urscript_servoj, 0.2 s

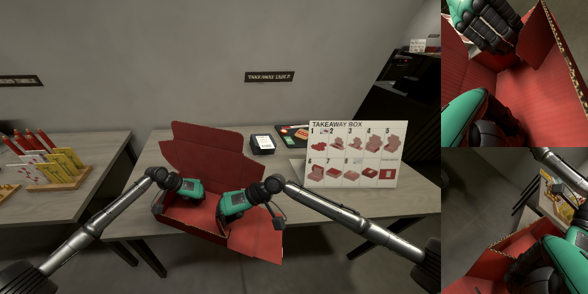R joints 31 46 -52 109 85 -57 -53, 363 -52 840, 0 17 -99, -1 99 17, 0, tips 15 46 122, 22 51 126, 4 49 124, -12 51 122, -27 52 109. L joints 35 28 -44 86 70 -66 -65, 469 57 798, 14 -2 -99, 4 100 -1, 0, tips 14 -41 124, 21 -49 125, 5 -49 124, -13 -51 122, -27 -53 109. Torso joints 301. Base. Head -5 35. Camera 115 -8 1368, 78 -7 -63, -9 -100 1
servoj([0.5420, 0.8113, -0.9013, 1.9020, 1.4848, -0.9890, -0.9315]) # right
rq_move(255) # right
set_thumb([0.015, 0.046, 0.122]) # right
set_index([0.022, 0.051, 0.126]) # right
set_middle([0.004, 0.049, 0.124]) # right
set_ring([-0.012, 0.051, 0.122]) # right
set_little([-0.027, 0.052, 0.109]) # right
servoj([0.6036, 0.4927, -0.7749, 1.5059, 1.2166, -1.1496, -1.1372]) # left
rq_move(255) # left
set_thumb([0.014, -0.041, 0.124]) # left
set_index([0.021, -0.049, 0.125]) # left
set_middle([0.005, -0.049, 0.124]) # left
set_ring([-0.013, -0.051, 0.122]) # left
set_little([-0.027, -0.053, 0.109]) # left
set_torso([0.301])
set_base([0.000, 0.000, 0.0000])
set_head([-0.0858, 0.6120])

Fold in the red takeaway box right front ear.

servoj([0.5937, 0.7461, -0.9337, 1.8621, 1.4546, -1.0415, -0.9203]) # right
set_thumb([0.018, 0.068, 0.111]) # right
set_index([0.019, 0.035, 0.118]) # right
set_middle([0.005, 0.042, 0.121]) # right
set_ring([-0.012, 0.052, 0.122]) # right
set_little([-0.027, 0.053, 0.110]) # right
servoj([0.5999, 0.4874, -0.7808, 1.4776, 1.2105, -1.1398, -1.1563]) # left
set_thumb([0.016, -0.055, 0.119]) # left
set_index([0.020, -0.043, 0.122]) # left
set_middle([0.004, -0.047, 0.123]) # left
set_ring([-0.013, -0.051, 0.121]) # left
set_base([0.000, 0.000, 0.0001])
